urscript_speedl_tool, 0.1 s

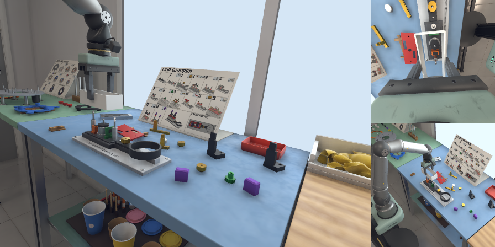R -263 92 637, 0 100 0, -57 0 -82, 57. Base. Camera 246, 2 25 97, 100 -8 0

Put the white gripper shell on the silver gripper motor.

speedl(in_tool([0.071, 0.026, 0.062, 0.02, -0.03, 0.06]), a=5)
rq_move(146)
set_base([0.000, 0.000, 0.00])
